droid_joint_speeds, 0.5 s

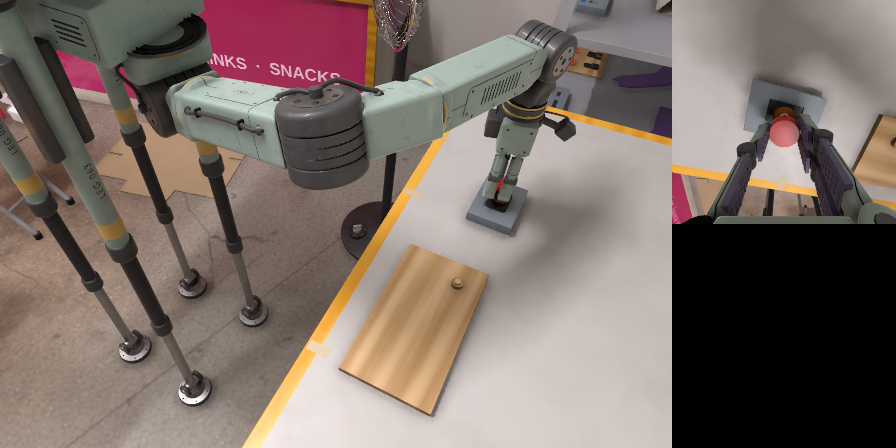R joints 22 108 -93 92 -72 87 55, 718 223 68, 0 -1 -100, 24 -97 1, 36. Torso joints 560. Base. Camera 782 -467 664, -33 58 -74, 87 49 -1

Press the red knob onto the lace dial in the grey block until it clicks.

[-0.02, -0.04, -0.03, -0.06, -0.03, -0.03, -0.04, 0.77, 0.000, 0.000, 0.000, 0.000]
